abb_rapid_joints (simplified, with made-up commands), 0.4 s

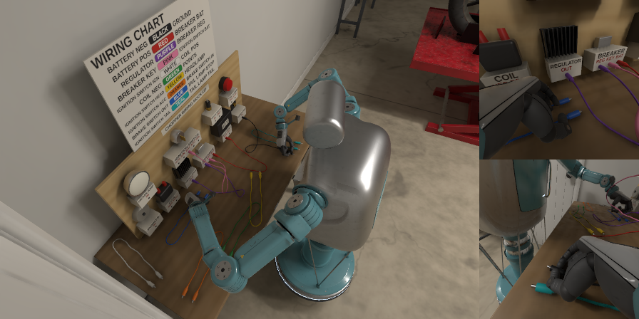R joints 89 65 -111 109 -51 61 127, 300 -224 801, -57 3 -82, 7 100 -1, 1, tips 22 34 106, 18 57 108, 6 43 65. L joints 62 64 -69 103 69 -31 51, 551 227 830, 0 -58 -82, -100 0 0, 11, tips 18 -29 106, 18 -65 107, 6 -44 74. Torso joints 235. Base. Camera 15 678 1927, 35 -52 -78, -87 -49 -6
T_ROB_R: MoveAbsJ [89.3,64.6,-111.1,108.7,-50.7,60.6,127.2], v10, fine, tool0;
T_ROB_R: g_MoveTo 0.9;
T_ROB_R: Set_thumb [21.9,34.1,105.8];
T_ROB_R: Set_index [18.4,56.7,108.2];
T_ROB_R: Set_middle [6.3,43.3,64.9];
T_ROB_L: MoveAbsJ [61.8,63.6,-69.0,103.3,68.9,-30.5,51.3], v10, fine, tool0;
T_ROB_L: g_MoveTo 10.8;
T_ROB_L: Set_thumb [17.5,-28.7,106.1];
T_ROB_L: Set_index [17.5,-65.3,107.4];
T_ROB_L: Set_middle [6.2,-43.5,74.0];
Set_torso [234.6];
Set_base [0.0,0.0,0.0];

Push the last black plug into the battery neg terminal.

T_ROB_R: MoveAbsJ [89.2,65.3,-110.8,109.2,-50.2,60.8,126.6], v10, fine, tool0;
T_ROB_R: g_MoveTo 0.0;
T_ROB_R: Set_thumb [18.0,40.8,102.8];
T_ROB_R: Set_index [19.5,48.5,104.0];
T_ROB_R: Set_middle [6.3,45.3,62.7];
T_ROB_L: MoveAbsJ [61.8,63.6,-68.9,103.4,68.9,-30.6,51.4], v10, fine, tool0;
T_ROB_L: g_MoveTo 10.3;
T_ROB_L: Set_thumb [17.6,-28.6,106.1];
T_ROB_L: Set_index [17.5,-65.1,107.3];
T_ROB_L: Set_middle [6.2,-43.7,74.2];
